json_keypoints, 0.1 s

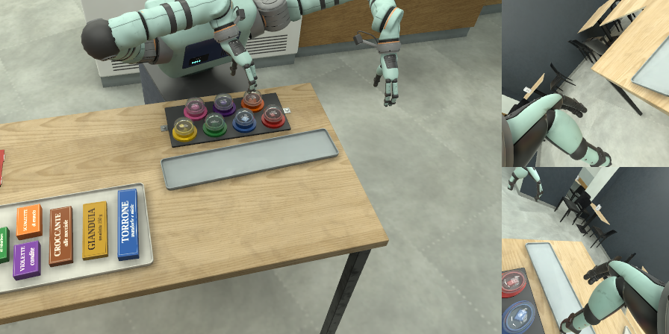R 459 -42 1011, 1 0 -100, 99 15 1, 71, tips 12 -2 105, 18 81 106, 4 81 105. L 597 339 930, 0 0 -100, -97 26 0, 72, tips 13 3 104, 17 -81 106, 4 -81 106. Base. Camera 1335 -523 1822, -56 33 -76, 48 88 3
{"right": {"points": [457.8, -42.7, 1131.5, 413.6, -49.2, 1011.1, 503.7, -35.3, 1011.8], "thumb": [12.4, -2.5, 104.8], "index": [17.6, 81.3, 105.6], "middle": [3.8, 81.3, 105.5]}, "left": {"points": [597.3, 338.8, 1050.2, 552.9, 350.5, 930.2, 641.9, 326.6, 930.3], "thumb": [13.1, 3.5, 104.3], "index": [17.4, -81.3, 105.5], "middle": [3.7, -81.3, 105.7]}, "base": [0.0, 0.0, 0.000]}

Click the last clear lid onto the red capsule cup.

{"right": {"points": [448.1, -92.2, 1131.0, 403.6, -102.9, 1011.1, 492.0, -80.5, 1011.0], "thumb": [12.4, -2.2, 104.9], "index": [17.6, 80.6, 105.6]}, "left": {"points": [597.3, 338.7, 1050.2, 552.8, 350.5, 930.2, 641.9, 326.7, 930.2], "thumb": [13.2, 3.4, 104.3], "index": [17.4, -81.6, 105.5], "middle": [3.7, -81.5, 105.7]}}
